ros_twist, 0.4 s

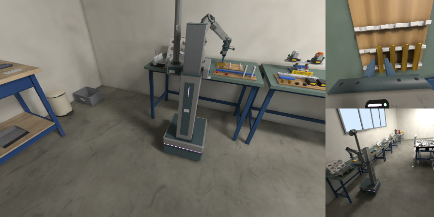R 599 -261 48, 0 0 -100, -100 8 0, 27. Base. Camera -1295 -133 569, 78 26 -57, 31 -95 0

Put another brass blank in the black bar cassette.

twist: {linear: {x: -0.003, y: -0.002, z: -0.041}, angular: {x: 0.00, y: 0.00, z: 0.00}}
gripper: {position: 0.027}
cmd_vel: {linear: {x: 0.000, y: 0.000}, angular: {z: 0.000}}
